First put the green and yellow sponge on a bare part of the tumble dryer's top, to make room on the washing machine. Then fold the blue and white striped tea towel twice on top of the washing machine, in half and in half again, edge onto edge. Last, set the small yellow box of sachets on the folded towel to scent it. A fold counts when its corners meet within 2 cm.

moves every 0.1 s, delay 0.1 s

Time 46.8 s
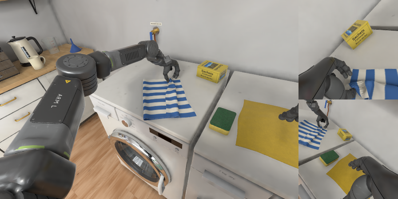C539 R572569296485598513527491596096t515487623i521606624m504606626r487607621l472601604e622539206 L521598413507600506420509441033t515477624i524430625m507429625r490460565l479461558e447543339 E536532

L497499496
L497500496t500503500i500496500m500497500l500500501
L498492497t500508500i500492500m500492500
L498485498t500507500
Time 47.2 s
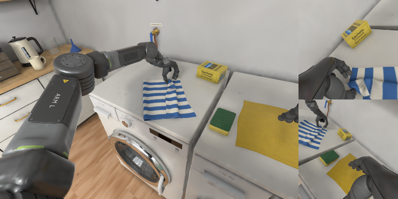C539 R572569296485598513527491596096t515487623i521606624m504606626r487607621l472601604e623540206 L520599412507600506420509441036t515479624i524428625m507427625r490460566l478461559e445543339 E536532

L498478498
L499475498
L499479497
L499484498
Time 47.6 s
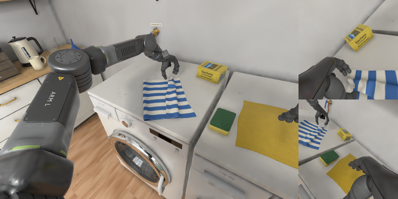C539 R572569296485598513527491596096t515487623i521606624m504606626r487607621l472601604e623540206 L519590412507600506420509441048t515484624i524422625m507421625r490460566l478461560e444540338 E536532

L499491498
hold
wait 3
Ri501500500r500491502l500502499
Ri502500500m501500500r500467497l501482505
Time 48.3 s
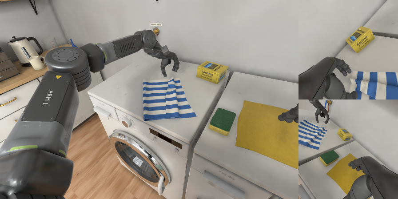C539 R572569296485598513527491596096t515487623i521606624m504606626r487607621l472601604e623540206 L519588412507600505420509441048t515484624i524422625m507421625r490460566l478461560e444538338 E536532

Rm502500500r501440474l505451497
Ri502501500r502446449l507439470
Rr499471454l504461454
Rr501493476l501488464
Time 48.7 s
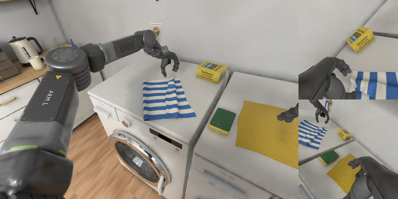C539 R572569296485598513527491596096t515487623i523606624m506606626r489546595l477551599e623540206 L519588412507600505420509441048t515484624i524422625m507421625r490460566l478461560e444538338 E536532

Rr501499495l500500485
Rr501500498l501500497
R496500503t500505502i500494501m500494500r501501495l501501496 L498496495
R489502511502500502500t500511502i500489501m500489500 L493491488
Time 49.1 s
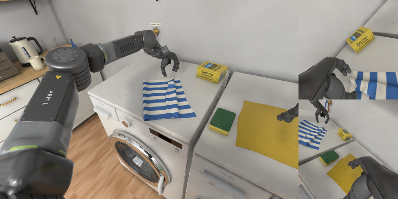C539 R572569296485598513527491596096t515487623i524605624m506606626r490539571l478538563e623540206 L519588412507600505420509441048t515484624i524422625m507421625r490460566l478461560e444538338 E536532

R480504521503500503500t500511501i500489500m500489500 L486486480500500499500
R471506530504499504500t500511500i500493499m501489500 L479484471e465486489
R465508536505499505500t500510500i500492499m501489500 L475487465501501496500
R464509538505499506500t500511500i500489500m500488500 L472492459502503491500
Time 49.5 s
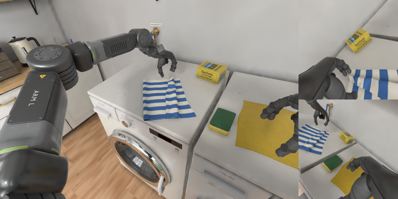C539 R566570303483597516527489596080t515499625i524593626m506595626r491540566l479539560e620540216 L515584406507600506420509441048t515484624i524422625m507421625r490460566l478461560e433534335 E536532

R464509539505499506500t500512500i500489500m500488500 L471499456503504487500
R463508540506499505500t500510500i500494500m500495500e480509541 L471502454504504486500
R464508539506499505500t500503500i500495500m500495500e478509539 L472504454504504486500
R464509539506499506500t500502500i500496500 L472505454504504485500
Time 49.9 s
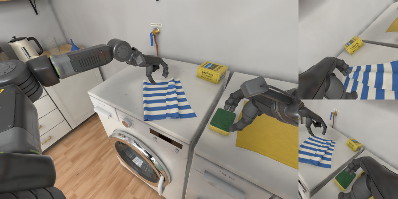C539 R549575322474594523527485595051t515514625i524580625m506580626r491540566l479539559e614544234 L503582388524597510420525446048t515484624i524422625m507421625r490460566l478461560e408541325 E536532

R465509539506499506500t500500499i500499500m500498500 L473505455504504485500
R464508540506499506500t500506499i500497500m500496499r499500498l500500499 L472506455504504486500
R464508539506499506500t499500500i500499500m500499500r499500500l500499500 L473508457503504486500e466538451
R464508539506499506500t500504500i500497500m500497500r500500499 L475510461503503487500e473540451
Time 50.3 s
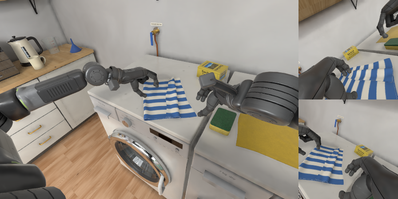C539 R533578339466589529526480594046t515516624i524577626m506577625r490540566l479539559e603549249 L492584369544589514425545452048t515484624i524422625m507421625r490460566l478461560e388556308 E536532

R467509536506499505500t500499500i500501500m500501500r500500501l500500501 L481514468503503490500e482535458
R470511532505500504500i500501500 L486520477502502495500e489523469
R475514525503500503500t500499500i500501500e472509519 L492521486500501498500
R479517519e475500516 L496520492
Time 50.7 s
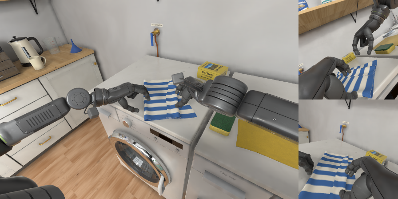C539 R519583355459585534526475593044t515518624i524576626m506576625r490540566l479539560e590556260 L484590356557581516430558457048t515484624i524422625m507421625r490460566l478461560e380570291 E536532

R482516515e477500513 L498513495
R485514511
R490510506
hold
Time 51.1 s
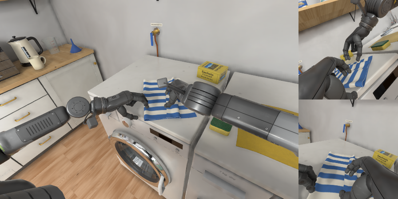C539 R511590362458584535526474593044t515517624i524576626m506576625r490540566l479539560e581557265 L483597354558580515431558457048t515484624i524422625m507421625r490460566l478461560e379572287 E536532

L501499499
R501498499
hold
R499503498 L502502498
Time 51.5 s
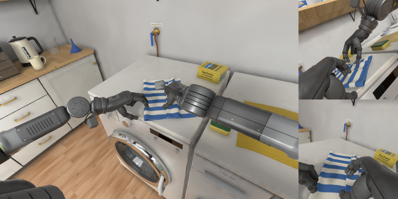C539 R510592363458584535527474593044t515517624i524576626m506576625r490540566l479539560e579558266 L483597354557581515430557457048t515484624i524422625m507421625r490460566l478461560e379572287 E536532

R499511496 L506510497
R499516495 L508515496e501494506
R500515496 L507515497e501491507
R502510498 L504513498e501495505
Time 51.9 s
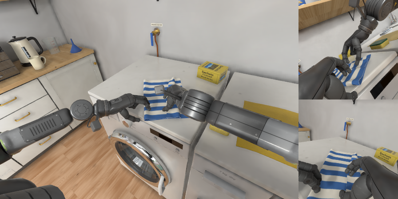C539 R509596362458584535527474593044t515517624i524576626m506576625r490540566l479539560e580561266 L485601353557581515430558457048t515484624i524422625m507421625r490460566l478461560e380571289 E536532

R506507499500500499500 L502512498e501499503
R513504499499501498500 L501508498e501502501
R519500499499501497500
R522499498498501497500 L500499499
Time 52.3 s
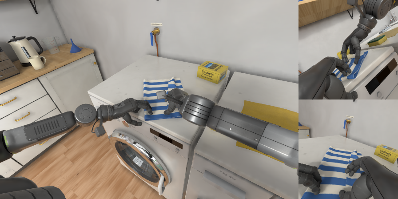C539 R512599362459584535527474593044t516517624i524576626m506576625r490540566l479539560e581562265 L486606353557581515431558457048t515484624i524422625m507421625r490460566l478461560e380569291 E536532

R523499498498501497500t499500500 L500499499
R523499499498501496500
R523499500498501496500 Lm500501500
R523499499498501496500t498499500
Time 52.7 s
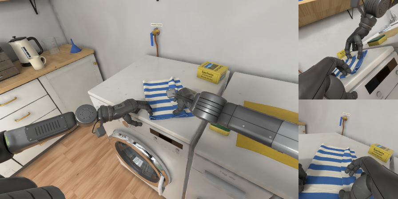C539 R521600362464587533527476593044t516518624i524576626m506576625r490540566l479539560e585560263 L486606353557580515431558457048t515484624i524422625m507421625r490460566l478461560e380570291 E536532

R523499499498501496500t497499500
R523497499
R522493499499500498500
R521489498t498499501
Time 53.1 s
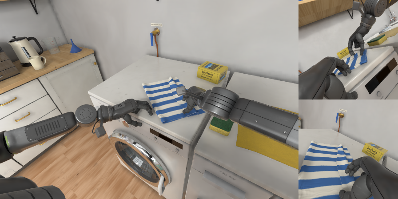C539 R531600362469590531527477593044t515518624i524576626m506576625r490540566l479539560e588557261 L486606353557580515431558457048t515485624i524422625m507421625r490460566l478461560e380570291 E536532

R520486498t501500500
R519486495
R517486488
R512486483
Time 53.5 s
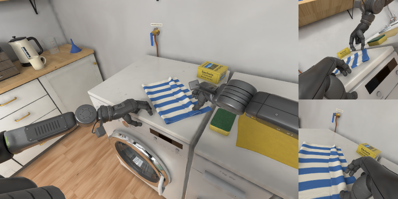C539 R539595361469590531527477594044t514517624i524576626m506576625r490540566l479539560e593554258 L486606353557580515431558457048t515485624i524422625m507421625r490460566l478461560e380570291 E536532

R506487481
R501491484
hold
hold
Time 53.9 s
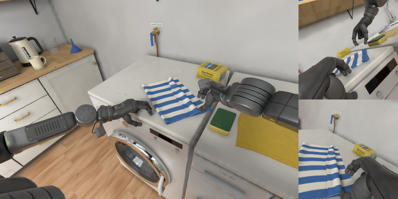C539 R542591355469590531527477594044t515517624i524576626m506576625r490540566l479539560e599551253 L486606353557580515430558457048t515485624i524422625m507421625r490460566l478461560e380570291 E536532

hold
hold
R493498501 L502490498t500503500i500497500m500497500
R486498504 L503483497t500509500i500491500m500492500
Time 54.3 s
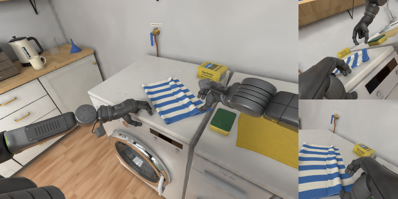C539 R542591354469590530527477594044t515517624i524576626m506576625r490540566l479539560e599551253 L486606353557581515431558457048t515485624i524422625m507421625r490460566l478461560e380570291 E536532

R480498506501500500500 L507485495498498502500t500514500i500486500m500487500
R479499507 L512490493496497503500t500511500
R480499506501500501500 L518495490495498503500i500495500
R483500506 L519497489495498503500
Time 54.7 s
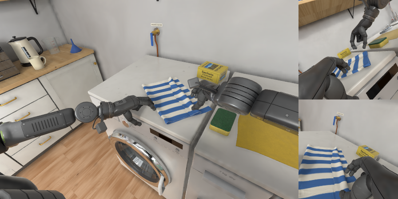C539 R536590357469590531526477594044t515517624i524576626m506576625r490540566l479539560e594551257 L488602352556582514430555455070t515495624i524411625m507411625r490460566l478461560e380561294 E536532

R484503505 L519499489494498503500
R484507504501500500500 L519499489494497503500
R488511502 L518501490494497503500
R494512501 L516502491495497503500
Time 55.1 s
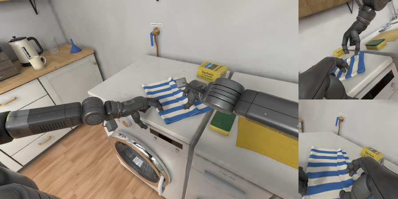C539 R528592360469589532527476593044t515517624i524576626m506576625r490540566l479539560e589553261 L496601348551586509429547448076t515499624i524408625m507408625r490460566l478461560e384557301 E536532

R499508500 L512504493496498502500
R500504499 L508507495
R500500498 L503510498
L501511498
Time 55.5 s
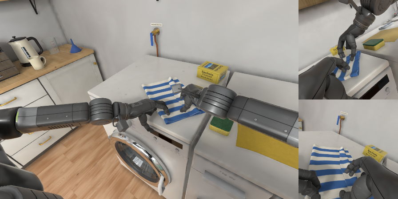C539 R526596361469589532527476593044t515517624i524576626m506576625r490540566l479539560e587555262 L501603345548587505430542443076t515499624i524408625m507408625r490460566l478461560e387557306 E536532

L500508498
hold
L500502499
hold
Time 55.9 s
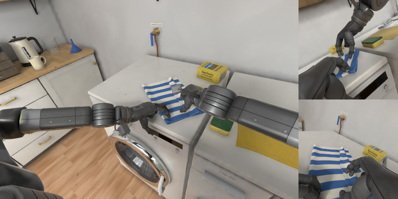C539 R526596360469589532527476593044t515517624i524576626m506576625r490540566l479539560e587555262 L501607345549587506430543443077t515499624i524408625m507406625r490460566l478461560e388557307 E536532

hold
R503502500 Lm499502501
R506508501 Lm499503501
R511510502
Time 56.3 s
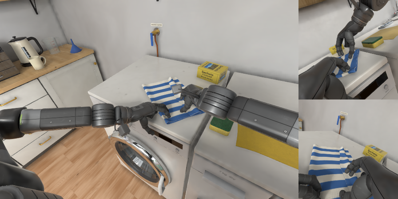C539 R527596361469589532527476593044t515517624i524576626m506576625r490540566l479539560e587555262 L501607345549587506430543443077t515499624i524408625m507406625r490460566l478461560e388557307 E536532

R515506503500501498500
R518502505499501497500 Lm498504500
R520500505498501496500
R520499505498501496500
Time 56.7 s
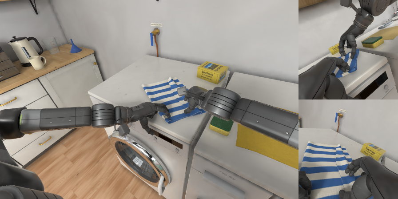C539 R532600362471590532527476593044t517517624i524576626m506576625r490540566l479539560e588556261 L501607345549587506430543444077t515499624i524408625m507406625r490460566l478461560e388557307 E536532

R522499505499501495500t496501500 Lm499505500
R522499505499501495500t496501500 Lm499506500
R521499505498501496500t495501500 Lm499506501
R522499505498501496500 Lm499507500
